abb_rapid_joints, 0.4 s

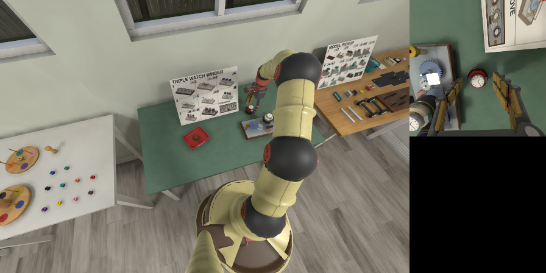R joints 17 34 28 71 0 47 65, 679 -195 66, 0 0 -100, 99 14 0, 80. Torso joints 254. Base. Camera 44 183 887, 47 -4 -88, -9 -100 0
MoveAbsJ [16.9,33.8,28.2,71.0,0.1,46.8,64.9], vmax, fine, tool0;
g_MoveTo 79.8;
Set_torso [253.8];
Set_base [0.0,0.0,0.0];

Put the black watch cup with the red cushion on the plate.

MoveAbsJ [16.9,35.5,29.1,70.7,0.1,44.4,64.9], vmax, fine, tool0;
